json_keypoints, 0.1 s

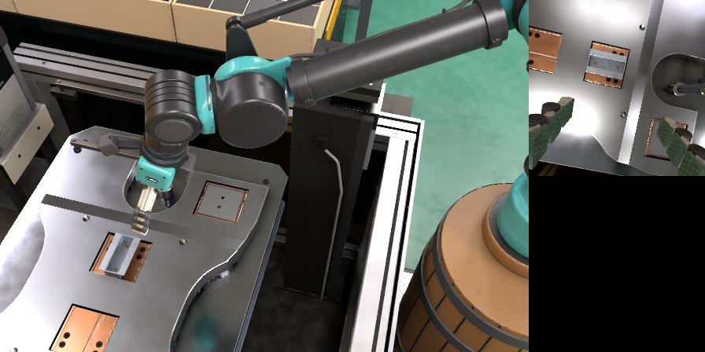R 902 215 208, 27 0 -96, 1 -100 0, 95. Camera 582 677 990, 16 -58 -80, -96 -26 0
{"arm": {"points": [869.7, 214.9, 323.1, 902.1, 272.8, 207.7, 902.9, 157.4, 207.7]}}

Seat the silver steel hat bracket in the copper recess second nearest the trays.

{"done": true}
